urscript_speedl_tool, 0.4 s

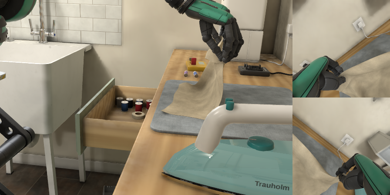R 177 134 741, 20 98 -4, 97 -20 -15, 0, tips 11 49 121, 23 55 127, 5 62 123, -13 55 122, -28 54 109. L 221 126 971, 21 98 -3, -97 21 15, 0, tips 16 -47 124, 21 -61 124, 5 -57 125, -13 -55 122, -28 -57 110. Camera 471, 1 31 95, 100 -3 0

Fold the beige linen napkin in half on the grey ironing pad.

speedl(in_tool([0.001, 0.062, 0.098, -0.02, 0.01, 0.01]), a=5) # right
rq_move(255) # right
set_thumb([0.000, 0.000, 0.000]) # right
set_index([0.000, 0.000, 0.000]) # right
set_middle([0.000, 0.000, 0.000]) # right
set_ring([0.000, 0.000, 0.000]) # right
set_little([0.000, 0.000, 0.000]) # right
speedl(in_tool([-0.005, -0.063, 0.096, 0.02, 0.01, 0.01]), a=5) # left
rq_move(255) # left
set_thumb([0.000, 0.000, 0.000]) # left
set_index([0.000, 0.000, 0.000]) # left
set_middle([0.000, 0.000, 0.000]) # left
set_ring([0.000, 0.000, 0.000]) # left
set_little([0.000, 0.000, 0.000]) # left
